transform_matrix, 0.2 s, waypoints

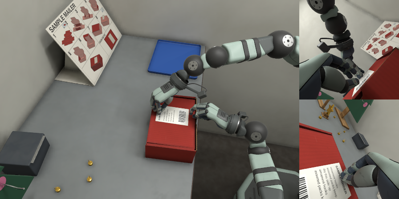R 705 -5 855, 12 8 -99, 81 57 15, 0, tips 11 37 104, 17 42 105, 3 42 105, -10 42 103. L 584 -10 866, 80 -15 -58, -57 12 -82, 8, tips 12 -29 104, 20 -49 105, 5 -50 105, -9 -35 49. Base. Camera 634 539 1504, 13 -67 -73, -98 -21 2
right matrix: -0.573 0.811 0.119 0.705 0.819 0.567 0.084 -0.005 0.001 0.146 -0.989 0.855; gripper: 0.000; thumb: 0.011 0.037 0.104; index: 0.017 0.042 0.105; middle: 0.003 0.042 0.105; ring: -0.010 0.042 0.103
left matrix: -0.191 -0.566 0.802 0.584 -0.981 0.119 -0.150 -0.010 -0.011 -0.816 -0.578 0.866; gripper: 0.008; thumb: 0.012 -0.029 0.104; index: 0.020 -0.049 0.105; middle: 0.005 -0.050 0.105; ring: -0.009 -0.035 0.049
base: 0.000 0.000 0.000

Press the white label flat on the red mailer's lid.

right matrix: -0.573 0.811 0.116 0.705 0.820 0.567 0.082 -0.005 0.000 0.142 -0.990 0.851; thumb: 0.013 0.042 0.103; index: 0.017 0.037 0.104; middle: 0.003 0.040 0.104; ring: -0.010 0.043 0.103
left matrix: -0.323 -0.643 0.694 0.573 -0.946 0.209 -0.247 0.004 0.014 -0.737 -0.676 0.882; gripper: 0.017; thumb: 0.012 -0.024 0.104; index: 0.020 -0.054 0.105; middle: 0.005 -0.054 0.105; ring: -0.009 -0.034 0.055
